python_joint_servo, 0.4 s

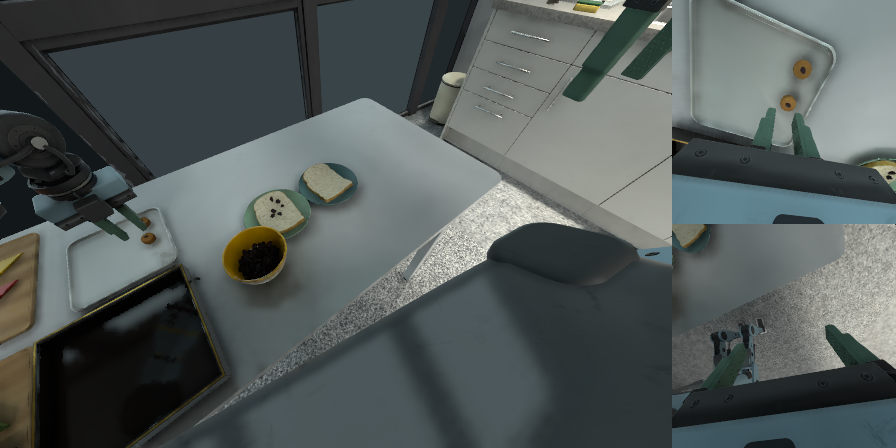R joints 57 118 5 114 127 -105 24, 323 -447 332, 0 0 -100, 0 -100 0, 110. L joints 128 31 -100 71 -84 84 57, 634 225 60, -1 0 -100, 30 -95 0, 24. Torso joints 301. Base. Camera 211 -34 442, 52 -26 -81, -45 -89 0
right.servo_j([0.992, 2.067, 0.094, 1.983, 2.222, -1.825, 0.418])
right.gripper.move(0.110)
left.servo_j([2.228, 0.540, -1.748, 1.241, -1.460, 1.460, 0.997])
left.gripper.move(0.024)
torso.move(0.301)
base.move(0.000, 0.000, 0.000)

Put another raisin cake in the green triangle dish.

right.servo_j([0.993, 2.066, 0.093, 1.982, 2.222, -1.825, 0.417])
left.servo_j([2.212, 0.515, -1.748, 1.203, -1.470, 1.445, 0.985])
